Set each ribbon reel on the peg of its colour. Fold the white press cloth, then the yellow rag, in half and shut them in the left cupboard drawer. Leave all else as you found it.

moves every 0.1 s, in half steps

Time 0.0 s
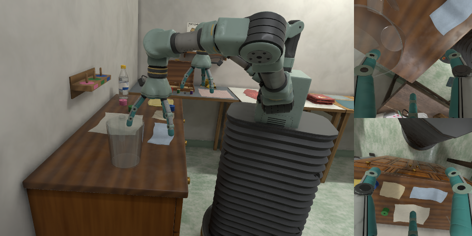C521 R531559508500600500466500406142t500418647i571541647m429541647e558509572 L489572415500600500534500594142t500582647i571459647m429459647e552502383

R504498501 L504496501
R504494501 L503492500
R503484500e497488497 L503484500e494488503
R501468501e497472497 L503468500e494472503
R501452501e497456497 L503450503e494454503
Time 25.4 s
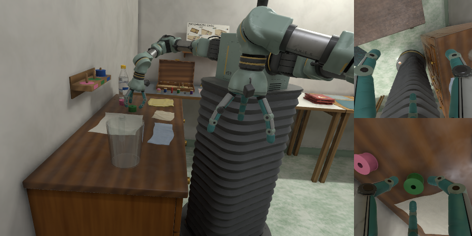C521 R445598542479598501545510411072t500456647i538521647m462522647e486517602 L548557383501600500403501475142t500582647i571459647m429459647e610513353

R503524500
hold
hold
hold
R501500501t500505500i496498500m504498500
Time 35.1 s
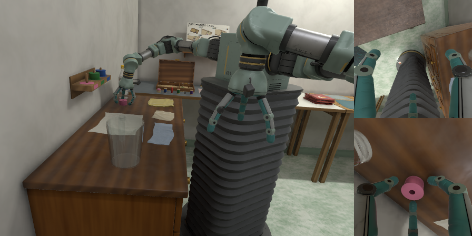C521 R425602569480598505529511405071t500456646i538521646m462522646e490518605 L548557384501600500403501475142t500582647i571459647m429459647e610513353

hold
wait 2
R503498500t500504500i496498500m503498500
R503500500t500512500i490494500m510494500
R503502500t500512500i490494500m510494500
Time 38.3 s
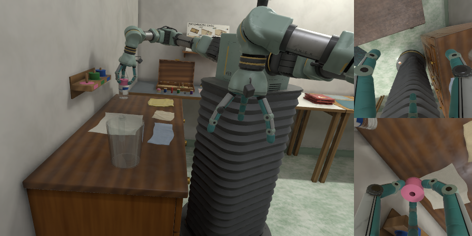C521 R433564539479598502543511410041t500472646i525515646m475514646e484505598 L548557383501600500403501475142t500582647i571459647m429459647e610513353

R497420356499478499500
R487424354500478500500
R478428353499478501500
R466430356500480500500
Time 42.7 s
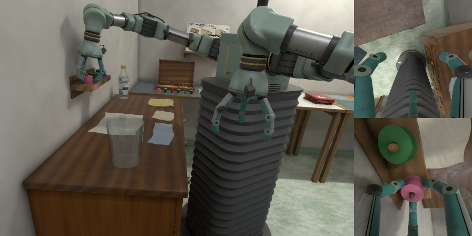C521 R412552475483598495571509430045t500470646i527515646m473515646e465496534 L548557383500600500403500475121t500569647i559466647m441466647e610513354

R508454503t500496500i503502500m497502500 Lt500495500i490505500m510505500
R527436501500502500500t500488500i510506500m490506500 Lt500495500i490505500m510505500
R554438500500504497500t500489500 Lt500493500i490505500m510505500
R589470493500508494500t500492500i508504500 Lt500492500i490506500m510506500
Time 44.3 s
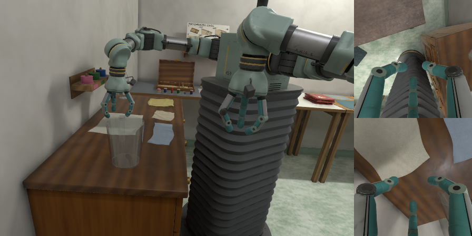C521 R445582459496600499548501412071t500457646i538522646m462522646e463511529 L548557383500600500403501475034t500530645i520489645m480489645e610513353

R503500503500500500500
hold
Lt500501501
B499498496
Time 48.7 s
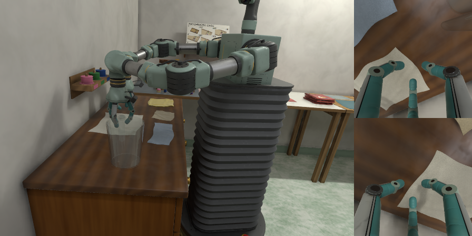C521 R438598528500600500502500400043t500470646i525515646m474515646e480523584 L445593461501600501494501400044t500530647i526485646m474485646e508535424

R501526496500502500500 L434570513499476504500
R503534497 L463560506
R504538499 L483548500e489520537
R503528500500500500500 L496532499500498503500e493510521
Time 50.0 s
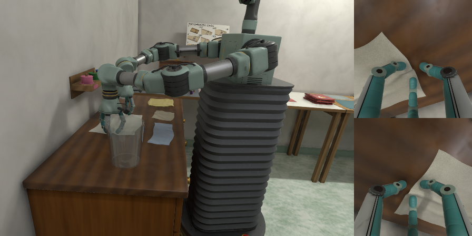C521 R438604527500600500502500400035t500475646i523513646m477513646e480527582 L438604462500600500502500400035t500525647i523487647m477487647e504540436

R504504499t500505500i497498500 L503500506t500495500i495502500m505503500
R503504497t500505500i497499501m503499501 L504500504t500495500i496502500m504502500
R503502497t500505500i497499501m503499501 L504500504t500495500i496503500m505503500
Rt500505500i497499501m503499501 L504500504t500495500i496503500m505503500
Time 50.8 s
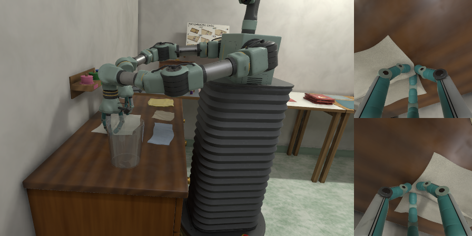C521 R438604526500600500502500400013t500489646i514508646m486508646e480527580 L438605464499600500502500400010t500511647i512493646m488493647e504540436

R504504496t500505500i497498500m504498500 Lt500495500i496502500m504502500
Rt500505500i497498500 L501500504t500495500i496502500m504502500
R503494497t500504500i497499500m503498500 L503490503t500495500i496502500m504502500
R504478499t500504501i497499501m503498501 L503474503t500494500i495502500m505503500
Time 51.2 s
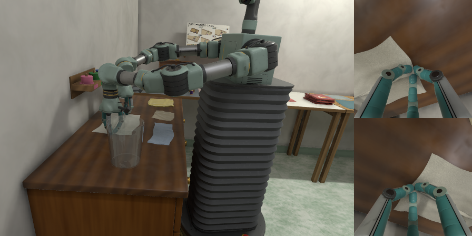C521 R438604526500600500502500400005t500494647i511506646m489506646e480527580 L438604464500600500502500400004t500507648i510494647m491494648e504540437

R501458499500500503500t500505500i497499501m504498501 L501456501500500503500t500493499i494503499m505504499
R499438501500500508500t500506499i496498500m505497499 L500438500500500508500t500496498i494504499m507505498
R493426501499500521500i495497500m506496499 L494426500499500521500t500495498i496503498m504503498
R486416503500500537500i495497499m503498498 L487416499499500535500t500491495i492505495m508506495
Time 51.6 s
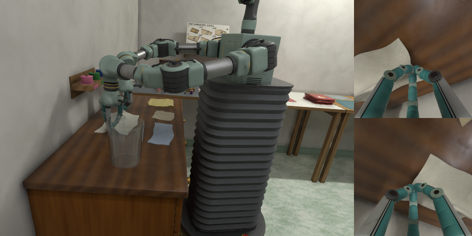C521 R437596525494600500502500400001t500495648i508505648m490507649e480522582 L437595464494600500502500400002t500507649i509495649m492494649e504536433

R482414501499500547500t500503498i494497499 L482416499499500547500t500487493i488507492m512508492
R480420503499500547500i493496499m503497498 L479420499500500548500t500486493i487508492m514509491e526486446
R484438501499500538500 L484438499501500538500m513509492e518484459
R492462500t500505498i495497497m505496497 L492460500
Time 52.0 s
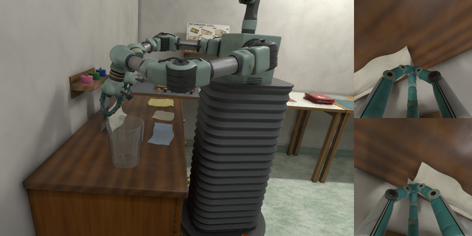C521 R433584526470595499502500400001t500494648i507504649m490507648e480514588 L433583464470595499502500400002t500506649i509494648m493494648e508533424

Rt500509496i491494494m510494495
Rt500513494i487492491m513491492 L501494501500500503500
hold
hold
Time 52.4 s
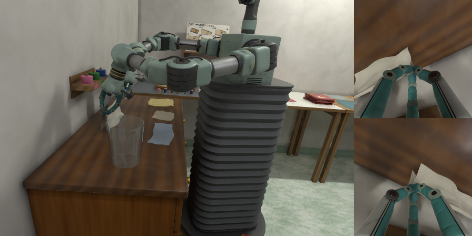C521 R432583525468595499501500400000t500496648i506504648m490507648e480513589 L433582464467595500502500400002t500506649i509494648m493494648e509532422

hold
hold
hold
hold
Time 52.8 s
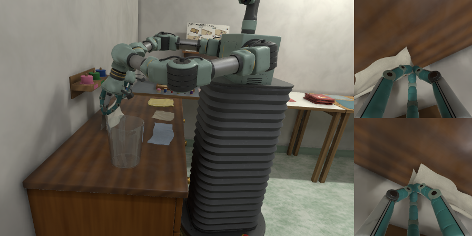C521 R432583525468595499501500400000t500496648i506504648m490507648e480513589 L433582464467595500502500400002t500506649i509494648m493494648e509532422

hold
hold
hold
hold
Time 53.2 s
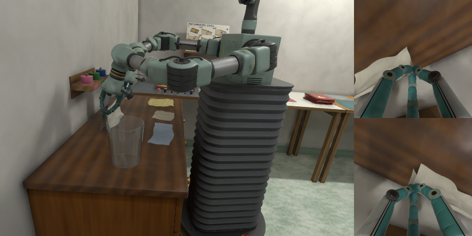C521 R432583525468595499501500400000t500496648i506504648m490507648e480513589 L433582464467595500502500400002t500506649i509494648m493494648e509532422

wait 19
R520504503500500494500 L521504501500500494500
R540510503500500489500 L541510501500500489500
R559520503501500482500 L561520501499500482500
R571526503501500479500 L569526502500500477500
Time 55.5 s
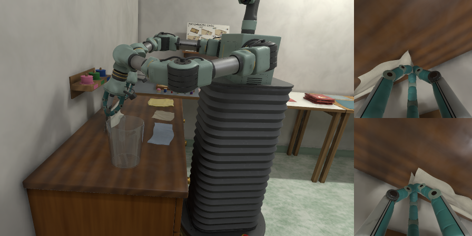C521 R435584526471596499502500400000t500496648i506504648m490507648e481514590 L436584464471596500502500400002t500506649i509494648m493494648e510532421

R572532502500500477500 L572532502500500477500
R572538502500500477500 L572538502500500477500
R569542502500500477500 L571542503500500477500
R568546503500500477500 L566546502500500477500
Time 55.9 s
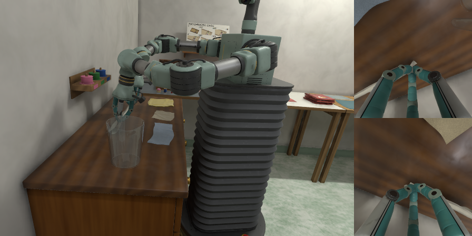C521 R448591526484599500502500400000t500496648i506504648m490507648e481517591 L449590464484599499502500400002t500506649i509494648m493494648e512534418

R565548503500500477500 L564548502501500479500
R564552502500500480500 L561552501500500480500
R557548503500500483500 L557550503501502482500
R549544501500500486500 L549544501500502483500
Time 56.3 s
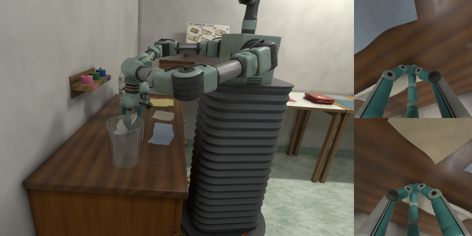C521 R458599526495600500502500400000t500496648i506504648m490507648e481523592 L459599464495600500502500400002t500506649i509494648m493494648e514538417

R533528501500500489500 L534528500
R518516501 L518514501500500494500
hold
hold
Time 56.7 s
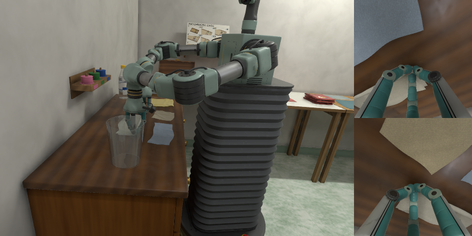C521 R462603526500600500502500400000t500496648i506504648m490507648e481526592 L463603464500600500501500400002t500506649i509494648m493494648e515541417

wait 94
R503496500 L503496500
Rt500507495i490494493m510493494 Lt500491495i490507494m509507494
R506496500t500491499i503501497m498499497 L506496500t500506498i502500497m497501497
R507496501t500480499i516509498m487506498 L507494501t500518499i514493499m485494499
R507492501t500477499i519511499m484508499 L507490501t500522499i517491499m482491499
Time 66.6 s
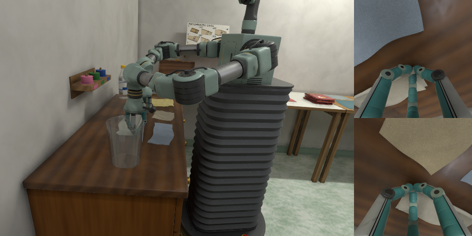C521 R463603526500600500502500400010t500487647i510506646m488507646e481526592 L463602464500600500501500400010t500513647i512493646m489493646e515540416

R508472503t500483500m486508501 L508472503t500517499i515491500m484491500
R508454506 L508454508t500508499m492495500
R510446524500496500500 L517448537500496500500t500503500i503498500
R511454545500490500500 L525454571500490500500
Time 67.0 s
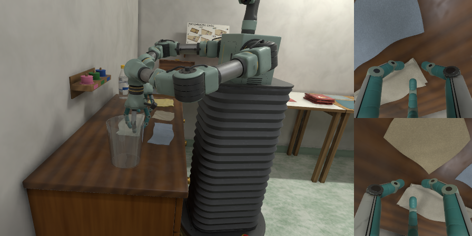C521 R464598527500600500502500400044t500470647i526515646m474515646e481523594 L464597465500600500502500400044t500530646i526485646m475485646e515538416

R514472574500486500500 L534472613500486500500
R515486592500482500500t500500499 L538484640500482500500
R515496603500480500500e527482586 L541494657500480500500
R515498606500478500500 L544498663500478500500
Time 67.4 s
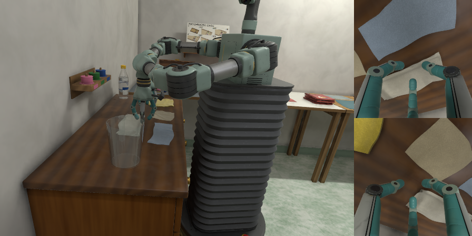C521 R466594539500600500511500401044t500470646i526515646m474515647e484520606 L470594485500600500511500401044t500530647i526485646m474485647e508539426

R515498603500478500500 L544500663500478500500e450508620
R517498602500480500500 L545498661500480500500e456504626
R515498598500480500500 L542498656500480500500
R514498593500482500500 L541500646500482500500
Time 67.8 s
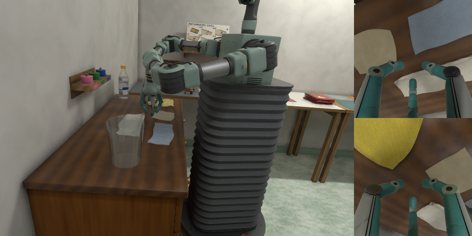C521 R467594554500600500521500402044t500470646i526515646m474515647e491517620 L475594508500600500521500402044t500530647i526485646m474485647e501540446

R513500578500484500500 L534500622500484500500
R510498558500488500500 L527498592501488501500
R507498533 L517498554501492501500
hold
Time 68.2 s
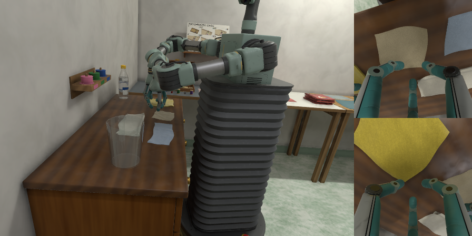C521 R469595567500600499530499405044t500470646i526515646m474515647e497516629 L481595528500600499530499405044t500530647i526485646m474485647e499542461

hold
hold
hold
hold
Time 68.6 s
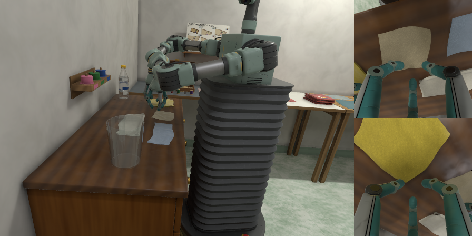C521 R469595568500600500530500405044t500470646i526515646m474515647e497516630 L481595529500600500531500405044t500530647i526485646m474485647e499542462

hold
hold
R503496497 L503498494
hold
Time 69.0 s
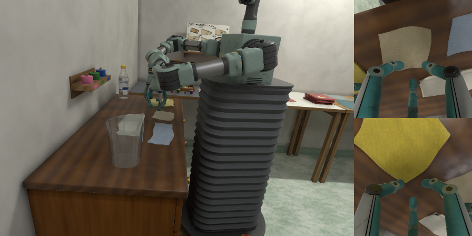C521 R469595568500600499530499405044t500470646i526515646m474515647e497516630 L481595529500600500530500405044t500530647i526485646m474485647e499542462

hold
R503496497
hold
hold
B500497495
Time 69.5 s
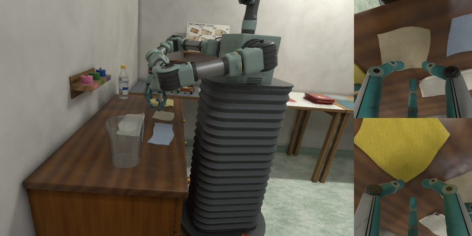C521 R469595568500600499530500405044t500470646i526515646m474515647e497516630 L481595529500600500530500405044t500530647i526485646m474485647e499542461

B500489481
B500479463
R501498507500500500500 B500470447
B500466440
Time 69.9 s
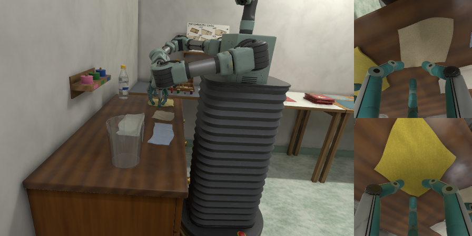C521 R473594588500600500520500402044t500470646i526515646m474515647e505516644 L481595548500600500520500402044t500530647i526485646m474485647e493542476

R503500508 B500467442
B500474454
B500485473
hold
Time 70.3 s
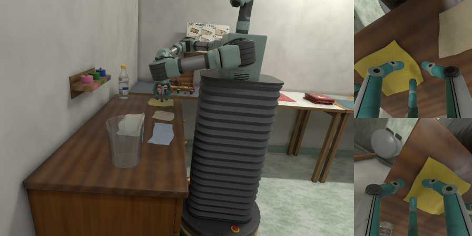C521 R481595612500600499509499400044t500470646i526515646m474515647e520516664 L484595571500600499509499400044t500530647i526485646m474485647e486542499

hold
hold
hold
hold
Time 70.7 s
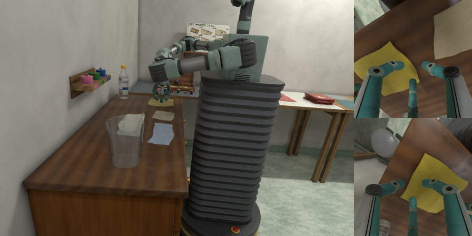C521 R480595609500600500509500400044t500470646i526515646m474515647e520516664 L483595568500600500509500400044t500530647i526485646m474485647e486542499

hold
hold
hold
hold
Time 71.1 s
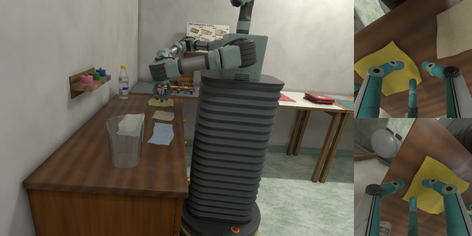C521 R480595610500600500509500400044t500470646i526515646m474515647e520516664 L483595569500600500509500400044t500530647i526485646m474485647e486542499

hold
hold
hold
R503512500 L503510503
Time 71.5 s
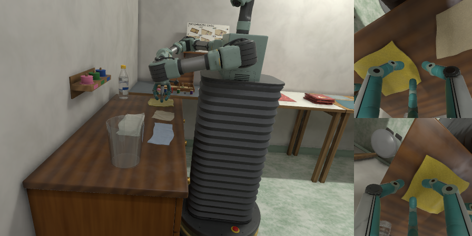C521 R480595610500600500509500400044t500470646i526515646m474515647e520516664 L483595569500600500509500400044t500530647i526485646m474485647e486542499

R503524500 L503524503500502500500
R501536499 L503536503
R501540499 L501540501
R501540499 L501538501
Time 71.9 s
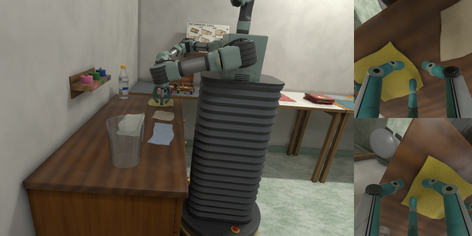C521 R480600610500600500509500400044t500470646i526515646m474515647e520519664 L483600570500600500508500400044t500530647i526485646m474485647e487545500

R503536500 L503534500
R503524500 L504524499
hold
hold
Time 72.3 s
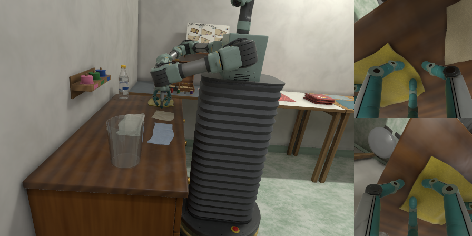C521 R480604610500600500509500400044t500470646i526515646m474515646e520522663 L484604570500600500508500400044t500530647i526485646m474485647e488548500

hold
hold
R503502497t500503500i497499500m503499500 Lt500496500i498502501m503502500
Rt500504500i496498500m504498500 L500500500t500495500i497502501m504503500
R503502494t500504500 Lt500495500i496502500
